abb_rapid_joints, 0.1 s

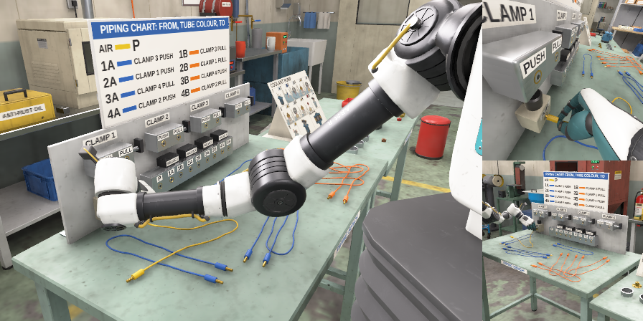R joints 32 23 52 -26 -87 137, 470 -589 59, 33 -36 -87, -74 -67 0, 0, tips 12 42 123, 16 56 125, 6 44 67, -10 41 59, -22 40 54. Torso joints 389. Base. Camera 430 251 528, -27 -88 -38, -96 29 1
MoveAbsJ [31.5,23.2,51.6,-26.1,-86.9,137.4], vmax, fine, tool0;
g_MoveTo 0.0;
Set_thumb [12.1,41.6,123.1];
Set_index [16.1,56.3,124.9];
Set_middle [6.5,44.0,66.8];
Set_ring [-9.6,41.5,59.0];
Set_little [-21.7,40.0,53.6];
Set_torso [388.8];
Set_base [0.0,0.0,0.0];

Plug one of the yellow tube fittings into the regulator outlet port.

MoveAbsJ [32.9,23.3,49.1,-26.5,-85.0,137.7], vmax, fine, tool0;
Set_thumb [15.8,45.6,122.3];
Set_index [17.2,49.6,122.8];
Set_middle [6.5,44.0,66.6];
Set_ring [-9.8,41.0,59.4];
Set_little [-21.5,40.1,53.5];
Set_base [0.1,0.0,0.0];
